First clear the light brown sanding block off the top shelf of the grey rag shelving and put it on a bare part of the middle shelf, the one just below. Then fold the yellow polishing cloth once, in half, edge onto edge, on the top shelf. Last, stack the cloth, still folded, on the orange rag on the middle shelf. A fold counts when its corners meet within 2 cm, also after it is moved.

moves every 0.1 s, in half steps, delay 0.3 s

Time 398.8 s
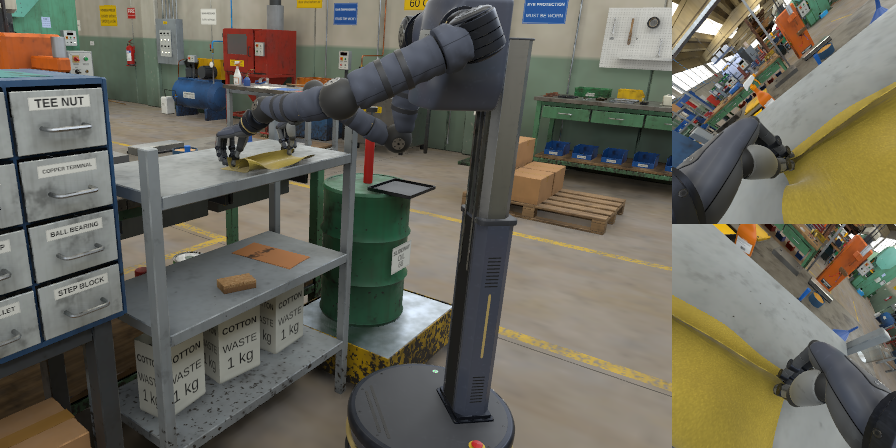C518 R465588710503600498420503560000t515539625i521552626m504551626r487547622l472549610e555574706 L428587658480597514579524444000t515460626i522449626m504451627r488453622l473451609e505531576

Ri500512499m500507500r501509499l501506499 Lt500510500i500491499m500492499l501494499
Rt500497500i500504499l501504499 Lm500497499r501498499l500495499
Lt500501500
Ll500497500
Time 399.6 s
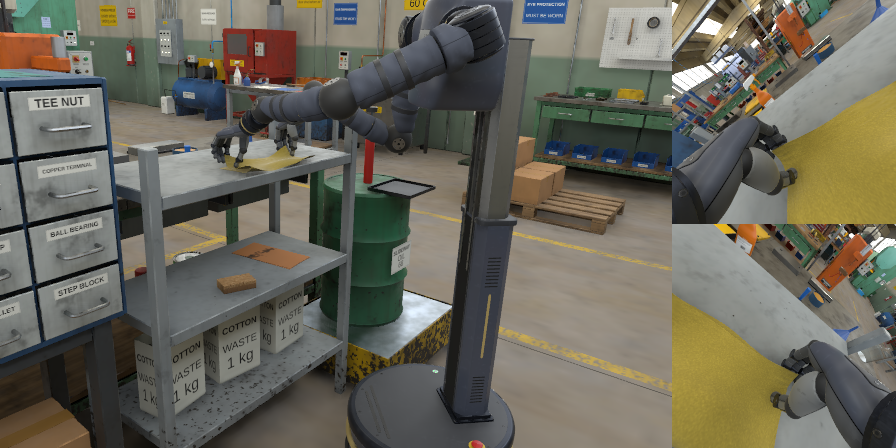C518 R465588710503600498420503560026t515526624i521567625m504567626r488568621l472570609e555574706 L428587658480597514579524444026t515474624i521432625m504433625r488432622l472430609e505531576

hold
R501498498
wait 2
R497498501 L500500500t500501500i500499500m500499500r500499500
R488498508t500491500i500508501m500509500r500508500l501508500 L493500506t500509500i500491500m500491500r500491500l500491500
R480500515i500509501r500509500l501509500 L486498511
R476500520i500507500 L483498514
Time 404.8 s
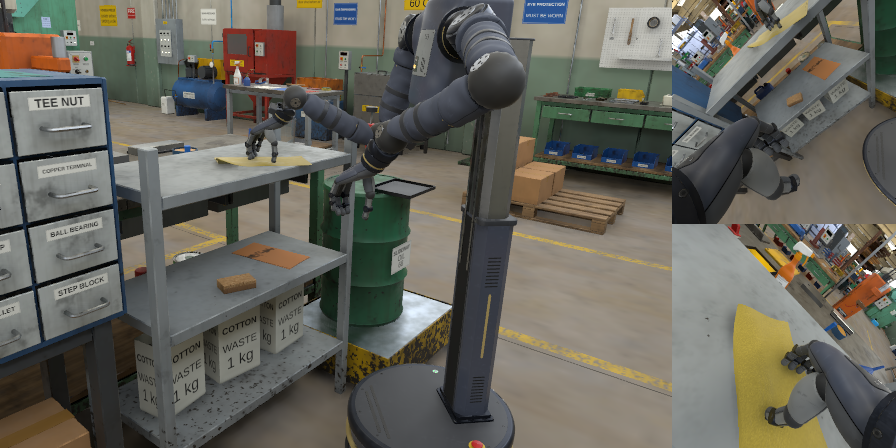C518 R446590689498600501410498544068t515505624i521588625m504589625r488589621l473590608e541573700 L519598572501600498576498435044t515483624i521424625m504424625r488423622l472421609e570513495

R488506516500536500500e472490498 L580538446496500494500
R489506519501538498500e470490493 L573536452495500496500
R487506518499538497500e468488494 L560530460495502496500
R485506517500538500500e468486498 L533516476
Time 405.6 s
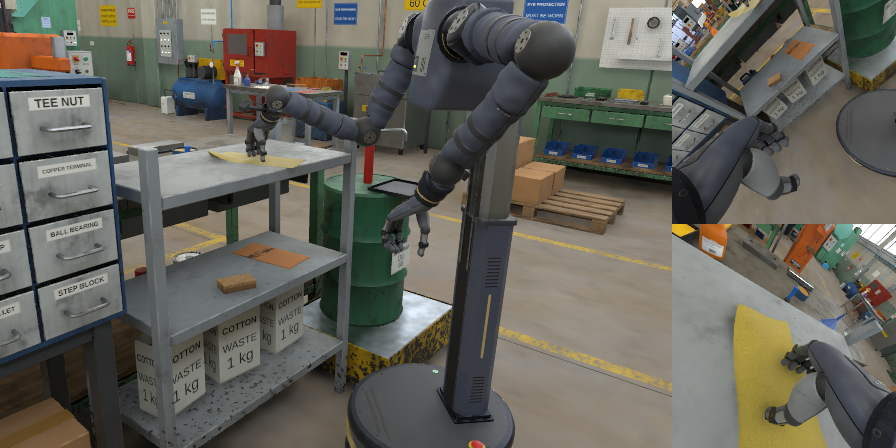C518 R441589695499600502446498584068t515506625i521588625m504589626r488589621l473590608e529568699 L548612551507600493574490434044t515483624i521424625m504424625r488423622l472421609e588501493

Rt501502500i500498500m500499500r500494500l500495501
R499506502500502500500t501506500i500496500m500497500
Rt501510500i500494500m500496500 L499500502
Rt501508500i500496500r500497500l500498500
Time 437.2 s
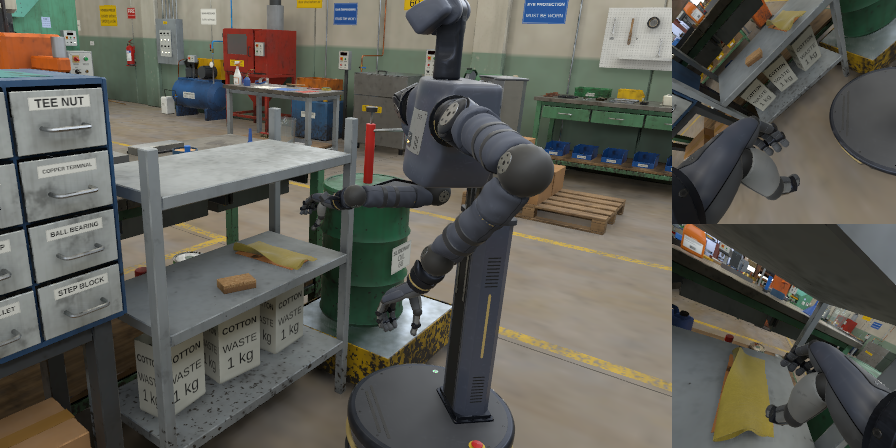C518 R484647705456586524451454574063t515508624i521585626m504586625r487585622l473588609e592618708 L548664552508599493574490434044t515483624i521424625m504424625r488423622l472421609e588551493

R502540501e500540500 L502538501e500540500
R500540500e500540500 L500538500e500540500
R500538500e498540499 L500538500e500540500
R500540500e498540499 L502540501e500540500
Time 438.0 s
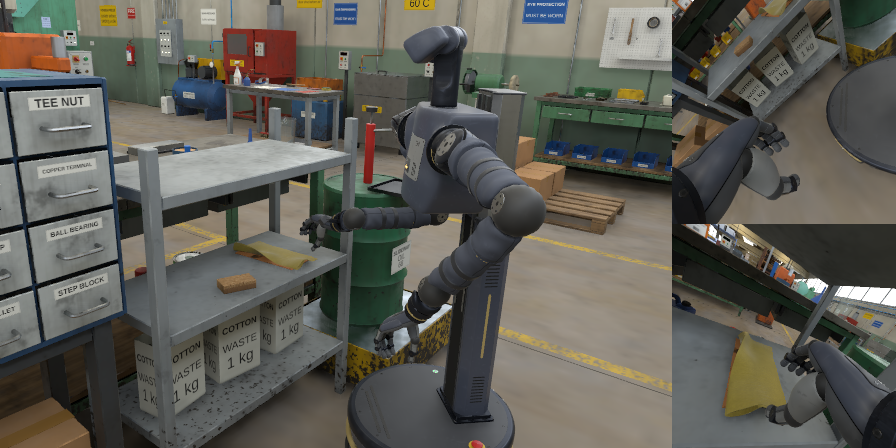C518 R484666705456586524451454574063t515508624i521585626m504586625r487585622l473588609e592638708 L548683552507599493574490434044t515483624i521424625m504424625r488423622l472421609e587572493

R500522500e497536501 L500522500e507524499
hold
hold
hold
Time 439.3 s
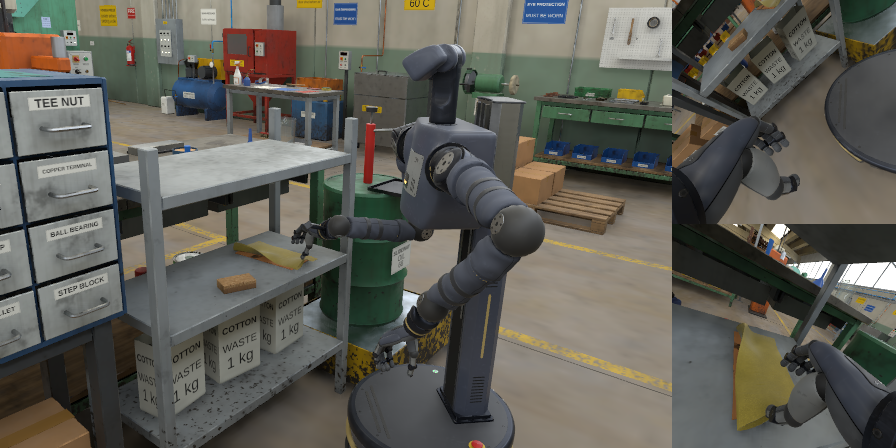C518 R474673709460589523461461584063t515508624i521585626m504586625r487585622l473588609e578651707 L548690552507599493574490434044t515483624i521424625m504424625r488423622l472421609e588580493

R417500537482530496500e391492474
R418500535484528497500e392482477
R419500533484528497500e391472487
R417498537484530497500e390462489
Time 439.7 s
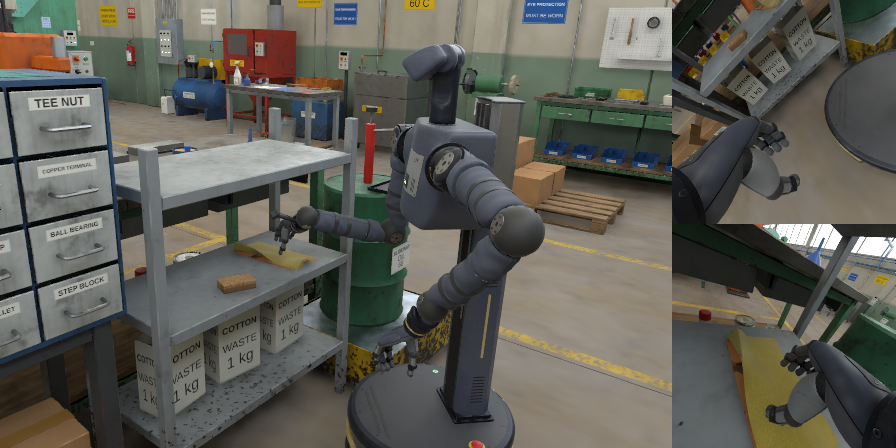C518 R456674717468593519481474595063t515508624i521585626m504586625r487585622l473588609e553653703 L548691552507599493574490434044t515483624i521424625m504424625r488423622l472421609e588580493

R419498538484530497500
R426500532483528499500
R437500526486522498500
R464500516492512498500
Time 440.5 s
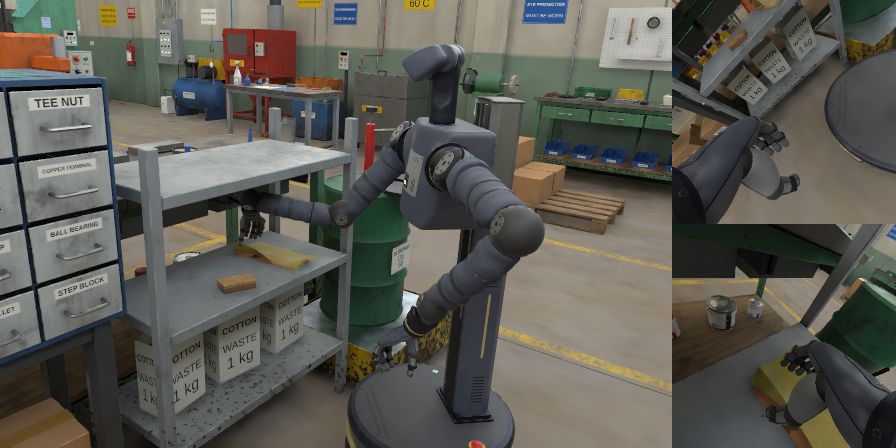C518 R425674730477597507519497598063t515508624i521585626m504586625r487585622l473588609e512637697 L548691552507599493574490434044t515483624i521424625m504424625r488423622l472421609e588580493

R488538516
R491542514
R497534505t500503500i500497500m500497500r500498500l500497500
R498520499t500504500i500499500m500499500
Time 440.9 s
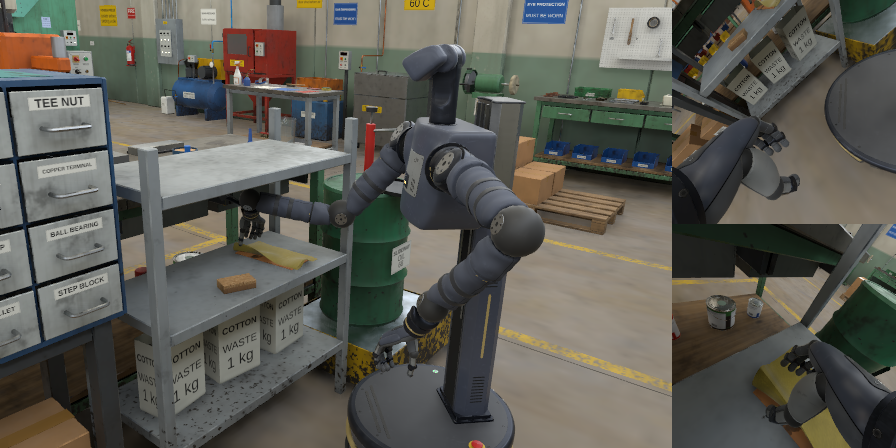C518 R424675731477597507519497598063t515508624i521585626m504586625r487585622l473588609e511637697 L548691552507599493574490434044t515483624i521424625m504424625r488423622l472421609e588580493

R496506498t500509500i500497500m500498500r500495500l500495500
R496500500t500504500i500496500m500495500
R496500500t500504500r500495500l500495500
R496500500t500502500i500495500m500495500r500496500
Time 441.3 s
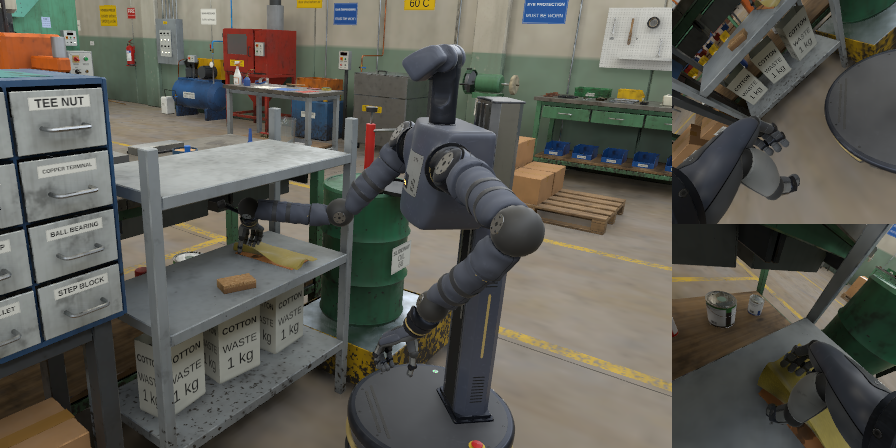C518 R423682733477597507519497598059t515510624i521584626m504584625r487584622l473585609e510636697 L548691552507599493574490434044t515483624i521424625m504424625r488423622l472421609e588580493

R496500500i500499500m501500500r500495500l500496500
R496500500t500506499i500496499m500498499r500495500l500496500
R496500500t500504500i500494500m500495500r500494499l500494500
R496500500t500504500
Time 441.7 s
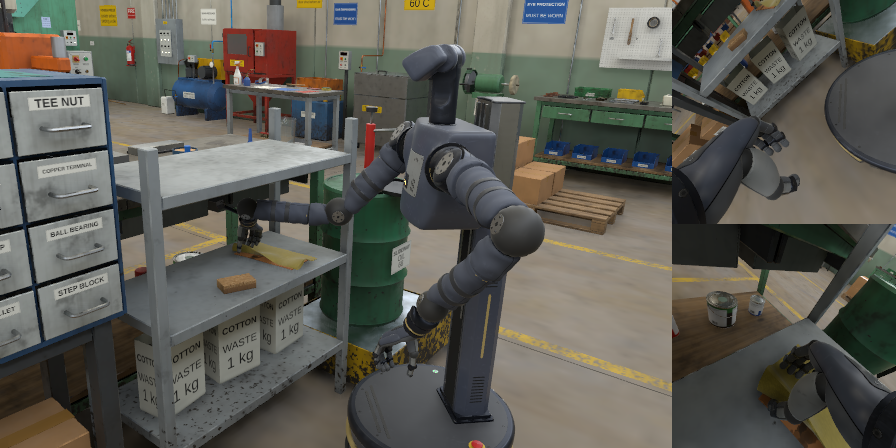C518 R422683733477597507519497598048t515516624i521579626m504579625r487578622l473579609e509635697 L548691552507599493574490434044t515483624i521424625m504424625r488423622l472421609e588580493

R494500499t500503500i500495500m500496500r500494500l500495500
Rt500503500i500494500m500495500
R496500498t500503500i500494500m500495500r500495500l500495500
R496500500t500503500i500494500m500495500r500496500
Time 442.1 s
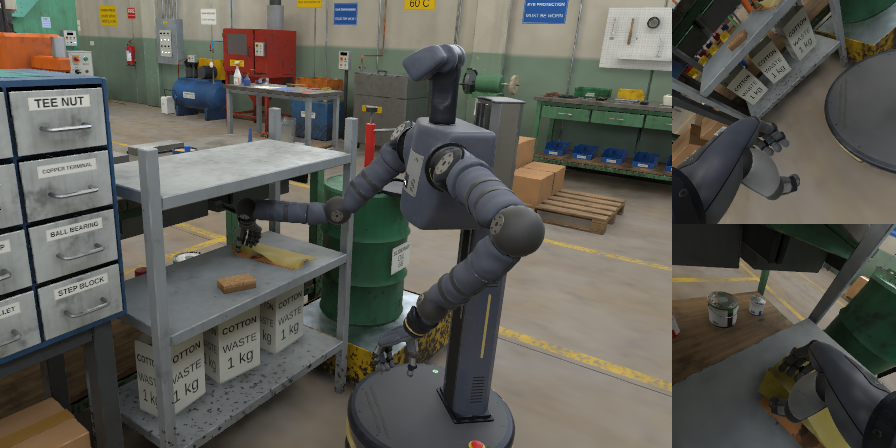C518 R421683733477597507519497598038t515521624i521573626m504574625r487572621l473573609e508634697 L548691552507599493574490434044t515483624i521424625m504424625r488423622l472421609e588580493

R494500499t500507500i500494500m500495500r500495500l500495500
R496500500t500504500i500495500m500495500r500496500l500496500
R496500500t500507500i500494500m500495500r500494500l500495500
R496500500t500504500m500495500l500496500
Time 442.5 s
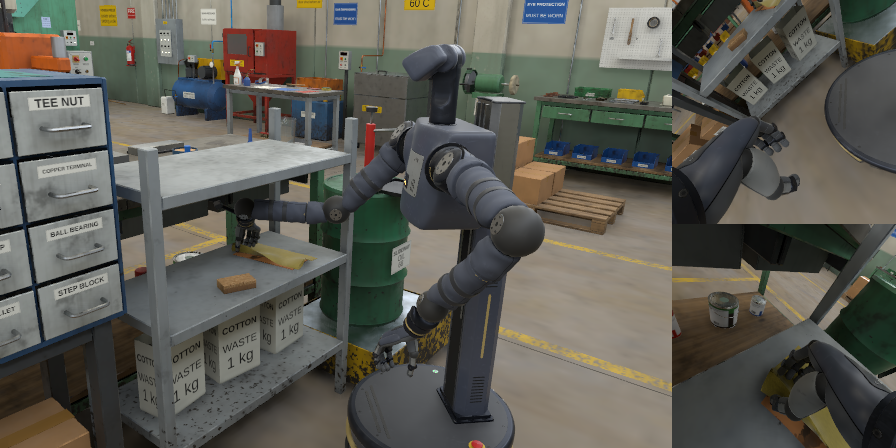C518 R420683732477597507519497598029t515524624i521566626m504569625r487566622l472568609e507633697 L548691552507599493574490434044t515483624i521424625m504424625r488423622l472421609e588580493

R496500500t500504500i500493500m500495500r500494500l500496500
Rt500505500i500493500m500495500r500494500l500496500
R496500498i500493499m500495500r500494500l500496500
Rt500506500i500492499m500495500r500494499l500496500
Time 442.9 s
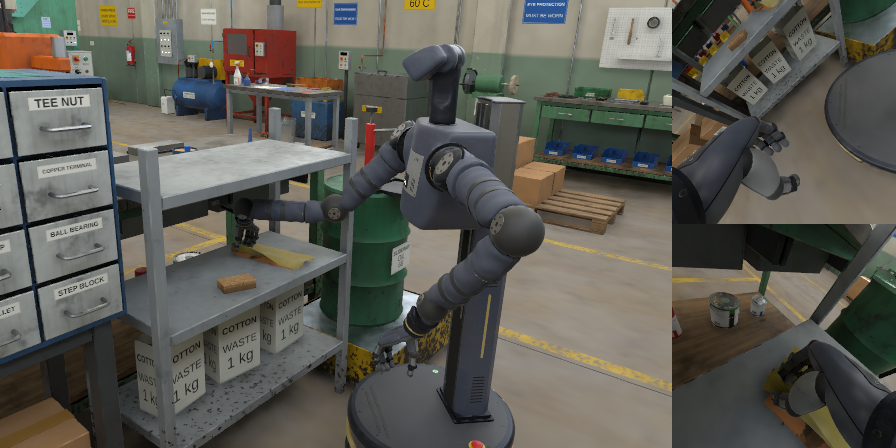C518 R419683732477597507519497598016t515530624i521560626m504562625r487560622l472562609e506632697 L548691552507599493574490434044t515483624i521424625m504424625r488423622l472421609e588580493

Rt500507500i500493499m500495500r500494499l500496500
R497502497t500508499i500494498m500495500r500494500l500496500
R493502490t500509499m500495500l500495500
R491504487t500505499i499498500m500495500l500495500
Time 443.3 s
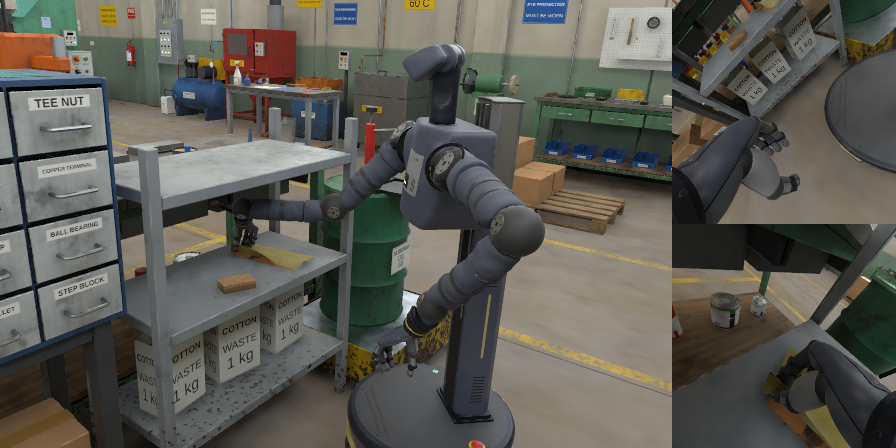C518 R418682732477597507519497598007t515533625i521553626m504556625r487553622l472557609e505632697 L548691552507599493574490434044t515483624i521424625m504424625r488423622l472421609e588580493

R492504490t500508498i499496499m500499499l501496500
R494502493t501513496i499493497m500497498
Rt501517495i499490497m500496498
Rt501518494
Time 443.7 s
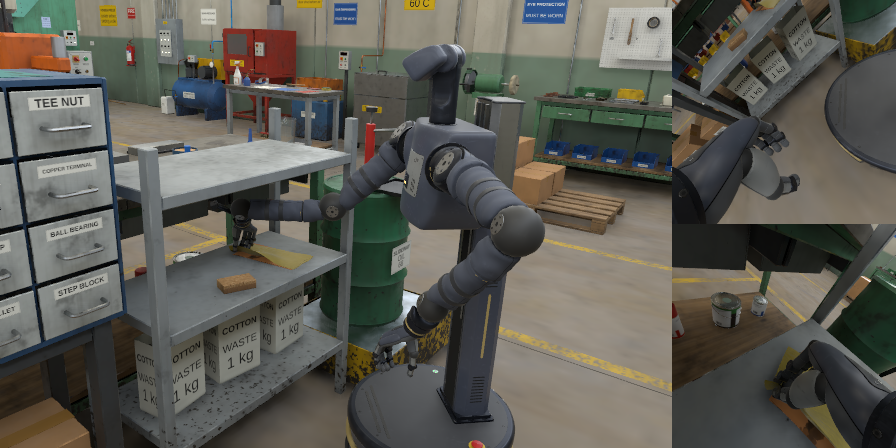C518 R417683731477597507519497598002t515534626i522550626m504551626r487547622l472551609e504631696 L548691552507599493574490434044t515483624i521424625m504424625r488423622l472421609e588580493

hold
Ri498490496m501496498
Ri498491497
R500502500t501511496i499497499m501501499r500505500l498505501
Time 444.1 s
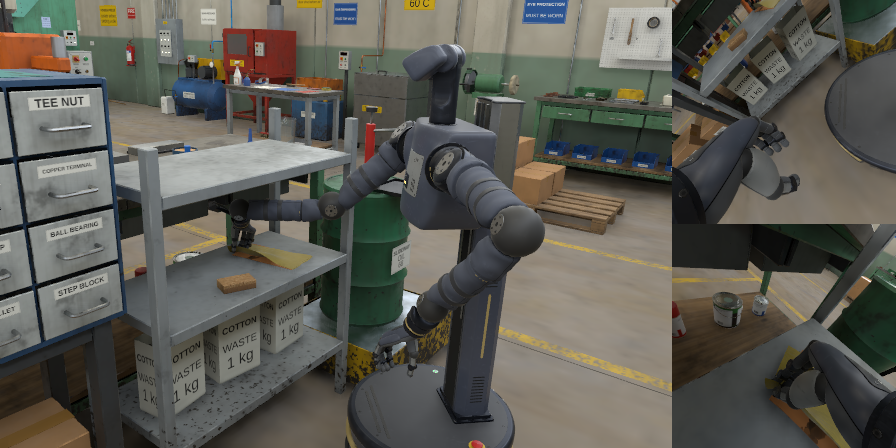C518 R416683730477597507519497598000t515535626i522550626m503551626r487547622l473549609e503630695 L548691552507599493574490434044t515483624i521424625m504424625r488423622l472421609e588580493

R499502497t500499498i500510500m500511499r500511500l498512501
R500500496t500490499i500515500m500513500r500520501l499518500
R500498496t500487499i499518500m500514500r501516500l501516500
R498496495t500490500i499512499m500509500r501513499
R498496495t500496500i500505500r500510499l501505500
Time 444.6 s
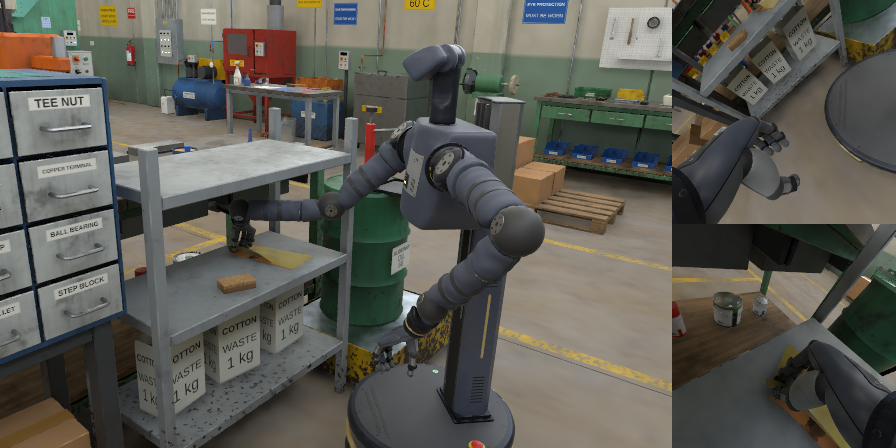C518 R416683729477597507519497598006t515536624i521555626m504558625r487554621l471558610e503630695 L548691552507599493574490434044t515483624i521424625m504424625r488423622l472421609e588580493

R498496495r500504500
R499496493r499500501
R499496493r500498501
R499494493r500498500
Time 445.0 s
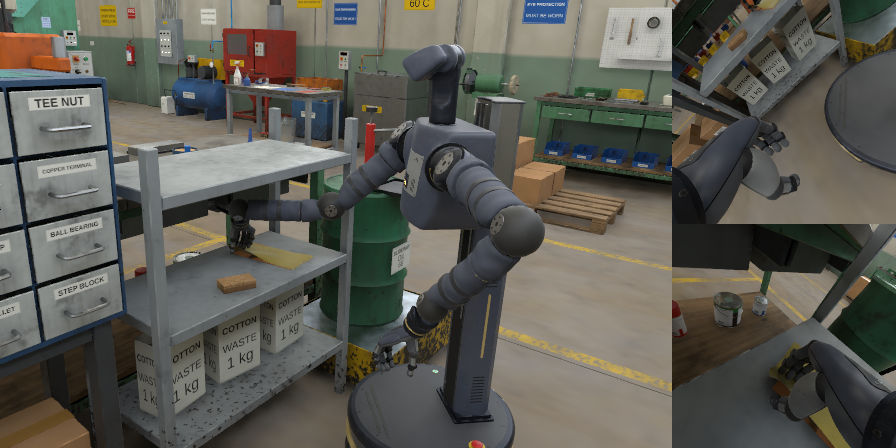C518 R416682728477597507519497598031t515524624i521570625m504569625r488572621l472571610e503630694 L548691552507599493574490434044t515483624i521424625m504424625r488423622l472421609e588580493

R499488493
R498480490
R500476491
R502472492
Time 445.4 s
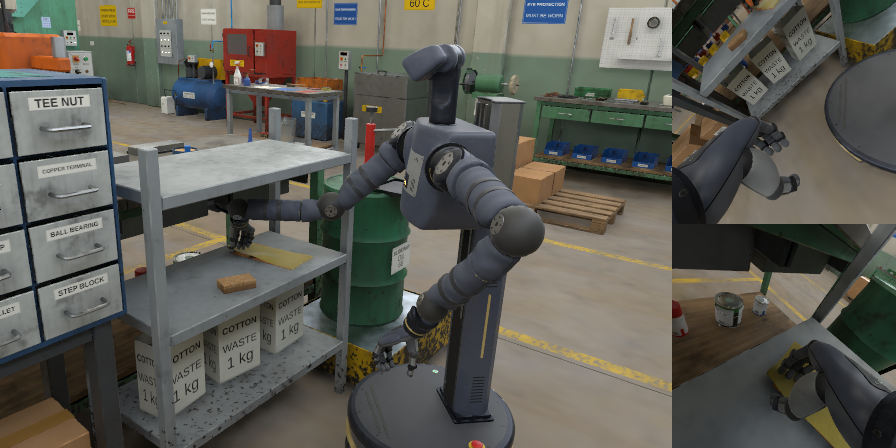C518 R416681726477597507519497598031t515524624i521570626m504569625r488570622l472572610e503630694 L548691552507599493574490434044t515483624i521424625m504424625r488423622l472421609e588580493

R507470494
R510468498
R507480499
hold
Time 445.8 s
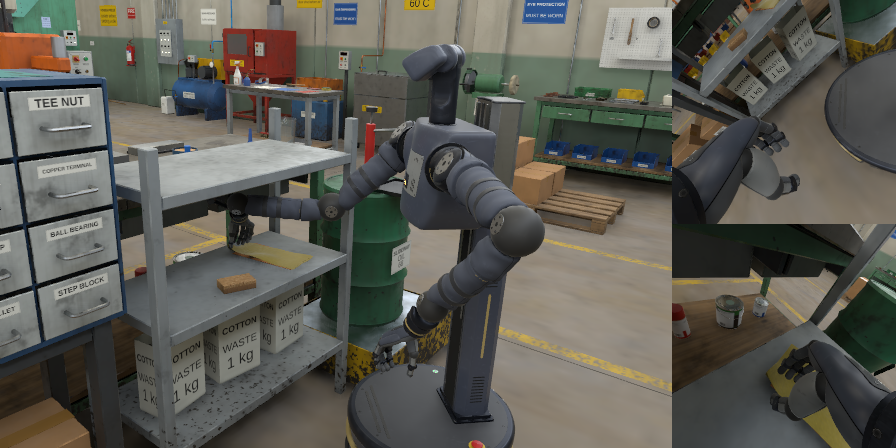C518 R416675725477597507519497598031t515524624i521570626m504569625r488570621l472572610e503630693 L548691552507599493574490434044t515483624i521424625m504424625r488423622l472421609e588580493

hold
hold
R488512503497498501500
R475524506496496500500
R473530505497494501500
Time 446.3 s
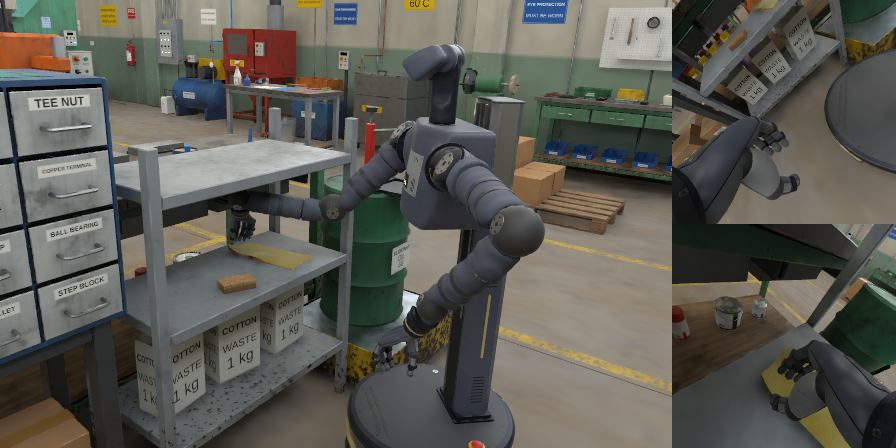C518 R417672724477597507519497598031t515524624i521570626m504569625r488570621l472572610e504631693 L548691552507599493574490434044t515483624i521424625m504424625r488423622l472421609e588580493

R479530502497496501500
R488526497497498501500
R493522497
R498524495
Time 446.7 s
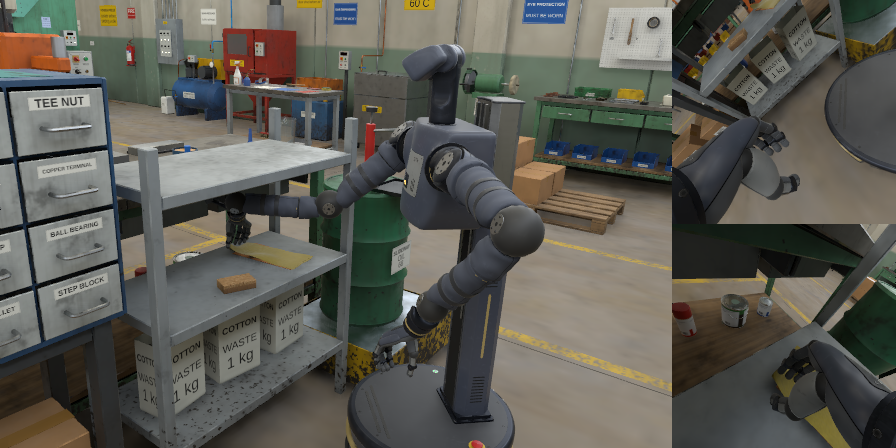C518 R413677725477597504516499599031t515524624i521570626m504569625r488570621l472572610e501628693 L548691552507599493574490434044t515483624i521424625m504424625r488423622l472421609e588580493

R498522495
hold
hold
R500504500
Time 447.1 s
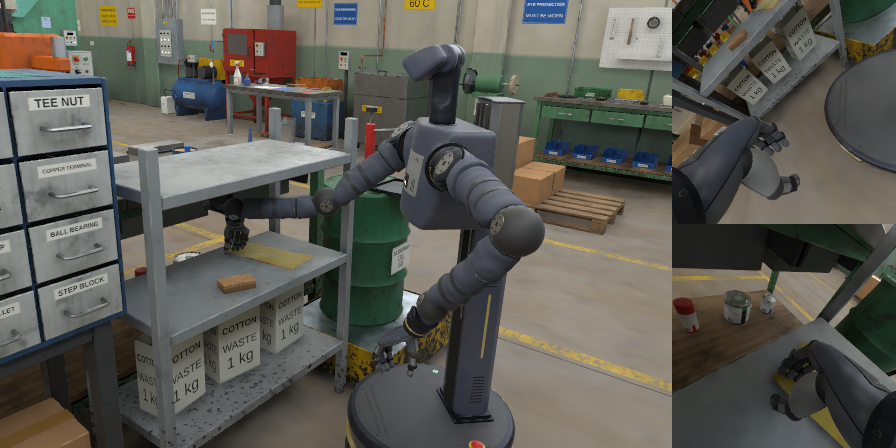C518 R411683724476597503515500599031t515524624i521570626m504569625r488570621l472572610e499626693 L548691552507599493574490434044t515483624i521424625m504424625r488423622l472421609e588580493

hold
R500502500
R500500500
R503484499500498500500r499500501
R508466497503494499500t500496500i500504499m500505500r499505501l500505500
R523454493504486500500t500488500i500512499m500513500r500513500l501511500
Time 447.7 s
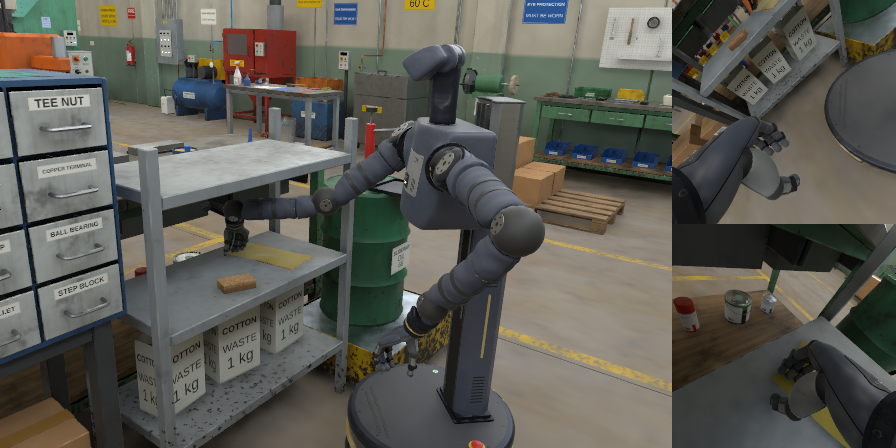C518 R411683724476597504515500599031t515524624i521570626m504569625r488570621l472572610e499625692 L548691552507599493574490434044t515483624i521424625m504424625r488423622l472421609e588580493

R541456488507478499500t500486500i500514500m500514500r501513500l501512500e560556523
R559468483510470498500t500490500r501509500e577562533
R568478481512464497500r500504500l500505499e588562534
R574482479512460497500
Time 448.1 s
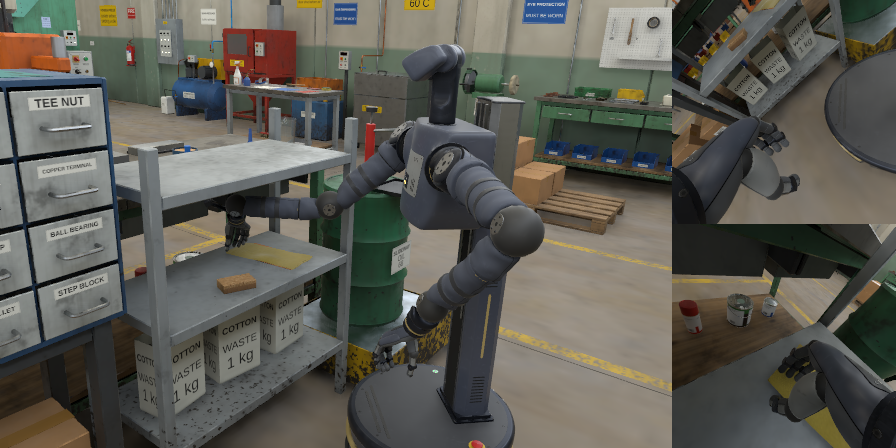C518 R414676723476597504508498600047t515516624i521578625m504578625r487579622l473580610e507634694 L548691552507599493574490434044t515483624i521424625m504424625r488423622l472421609e588580493

R574482479513460495500
R575482480513462495500
R574482479512462497500
R568482481511462496500
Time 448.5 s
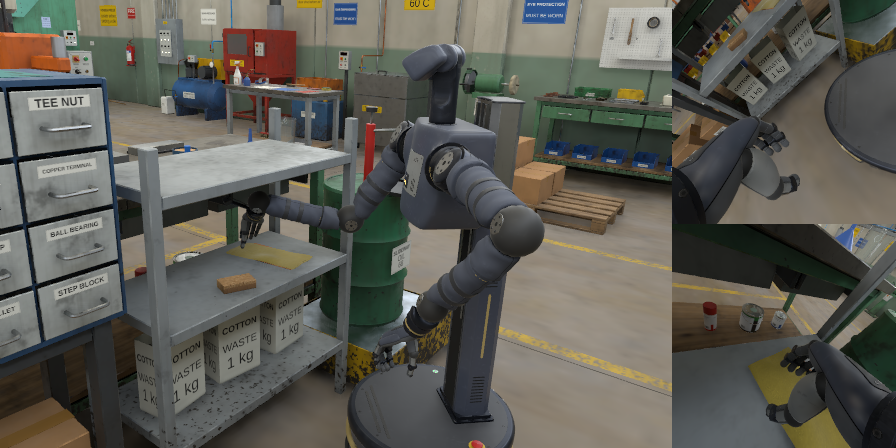C518 R427671719477597506484490598060t515509624i521584625m504584625r488585622l473586609e522643700 L548691552508599493574490434044t515483624i521424625m504424625r488423622l472421609e588580493

R560484484509466495500e565506545
R535492490505480498500e539502531
R511498496
hold
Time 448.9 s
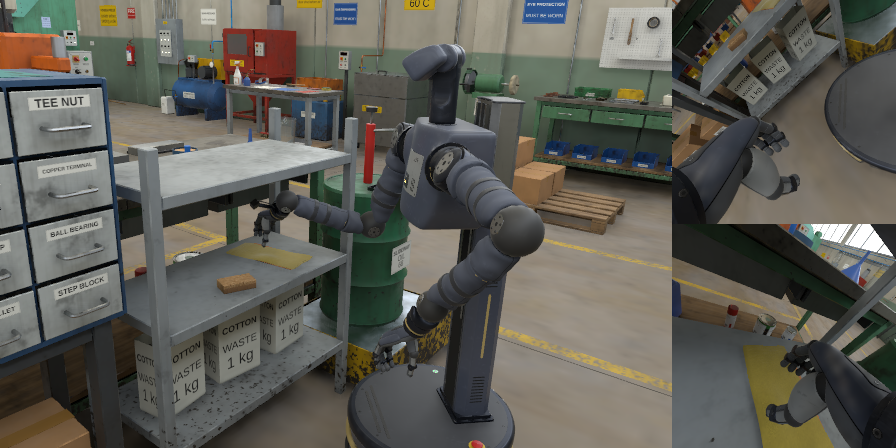C518 R443667715477597509456481588060t515509624i521584625m504584625r487585622l473587609e540649708 L548691552507599493574490434044t515483624i521424625m504424625r488423622l472421609e588580493

hold
R525498483505498503500t500496500i500504500m500504500r500504500l500503500
R552494464510496507500t500488500i500512500m500512500r500512500l499510497
R566494451512494508500t500486500i500514500m500514500r500514500l500511496
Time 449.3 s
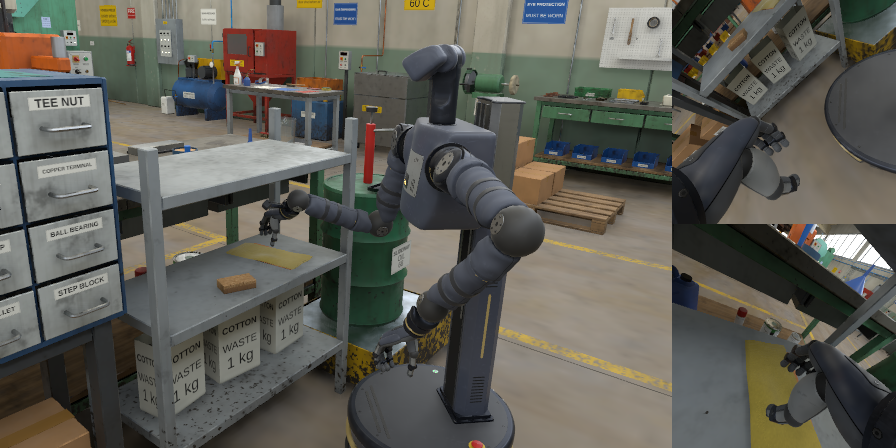C518 R448666713477597510448480583060t515509624i521584625m504584625r487585622l473587609e545650712 L548691552507599493574490434044t515483624i521424625m504424625r488423622l472421609e588580493

R572494445514492509500l500508497
R574494444516492509500e562504500
R573494446516492509500e557500500
R573494446514492509500e556498497
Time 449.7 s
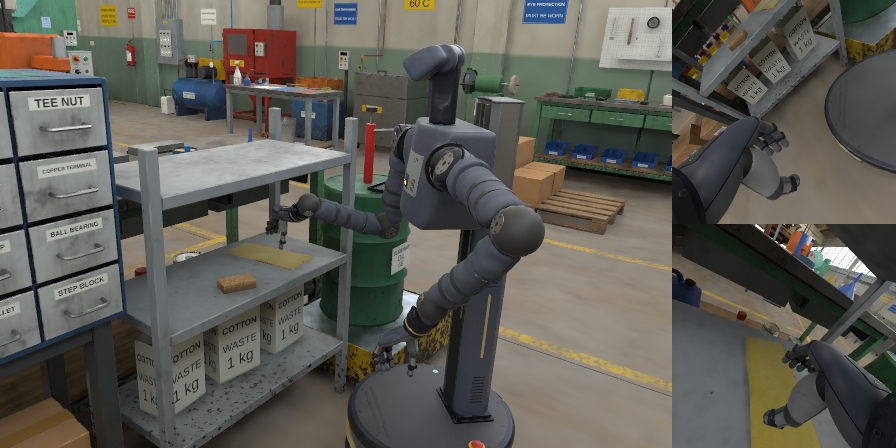C518 R457665707473595515447473580082t515498625i521596626m504595625r487596622l472596606e554651711 L548691552507599493574490434044t515483624i521424625m504424625r488423622l472421609e588580493

R573494446514492509500e553498494
R573496446514492509500e552498493
R572496445514494509500e548496491
R565494450512494508500
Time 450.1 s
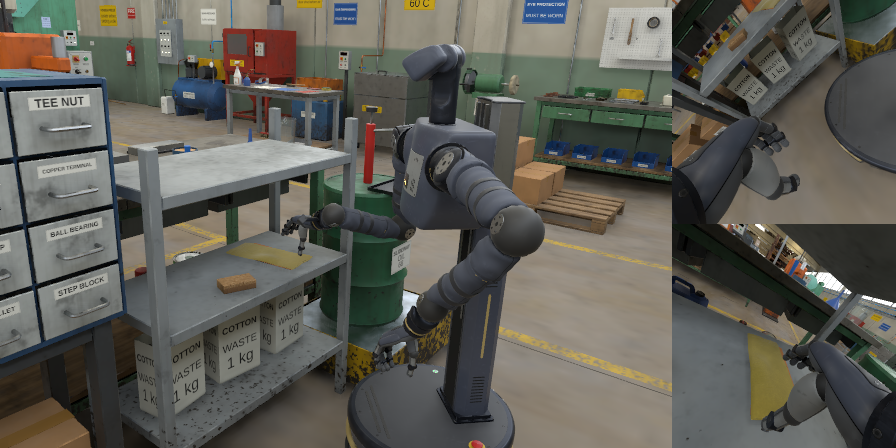C518 R473663695465591524444460573090t515494624i521599625m504599625r487600622l473598605e567652711 L548691552507599493574490434044t515483624i521424625m504424625r488423622l472421609e588580493

R554496459511494505500
R532500477507496503500
hold
hold
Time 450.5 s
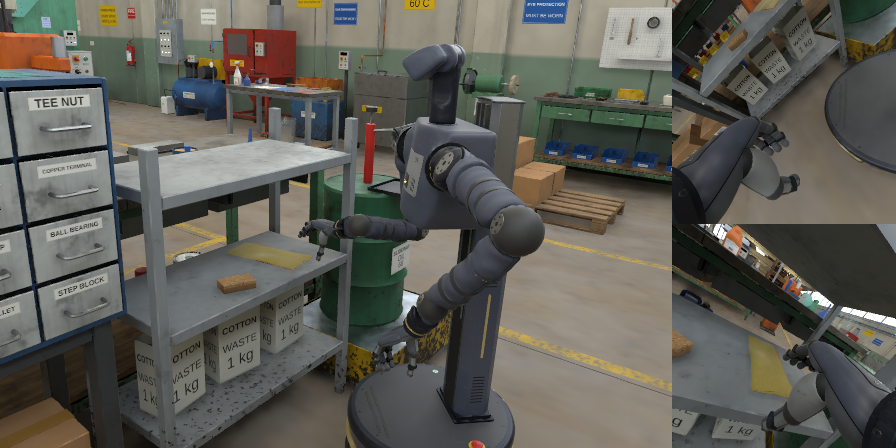C518 R488661683458585531444449565090t515494624i521599625m504599625r487600622l473598605e578651709 L548691552507599493574490434044t515483624i521424625m504424625r488423622l472421609e588580493

hold
hold
hold
hold
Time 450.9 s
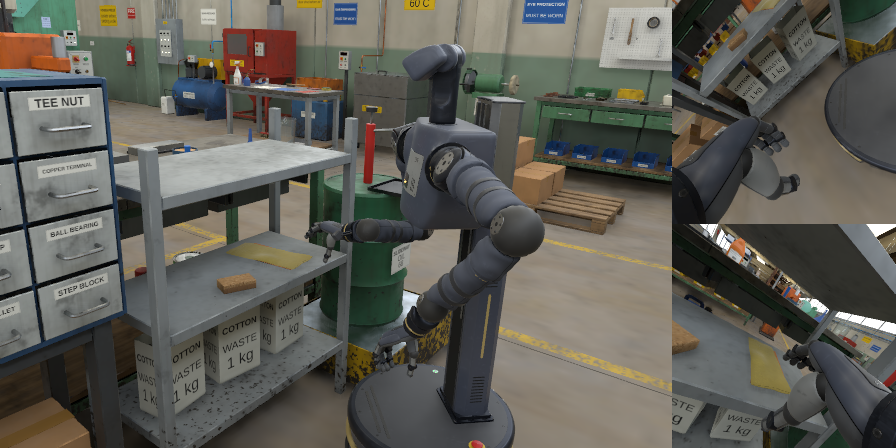C518 R492661680456583533444446562090t515494624i521599625m504599625r487600622l473598605e580650709 L548691552507599493574490434044t515483624i521424625m504424625r488423622l472421609e588580493

R500500500
hold
hold
hold
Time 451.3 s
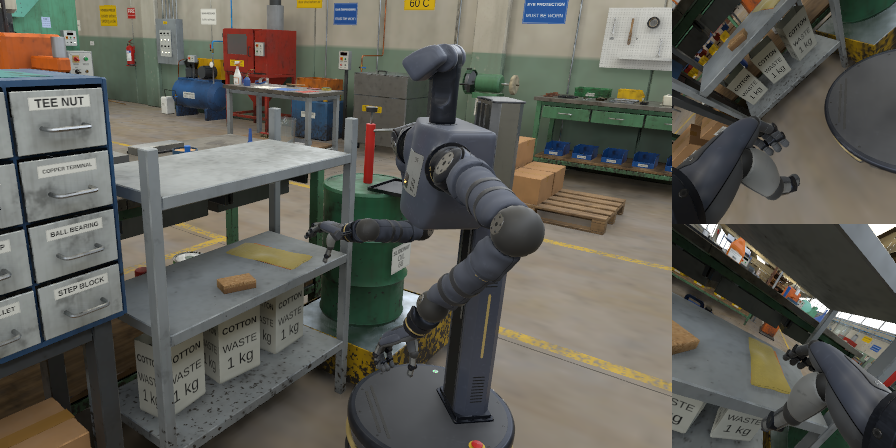C518 R492661680456584533444446562090t515494624i521599625m504599625r487600622l473598605e580650709 L548691552507599493574490434044t515483624i521424625m504424625r488423622l472421609e588580493

hold
hold
hold
hold
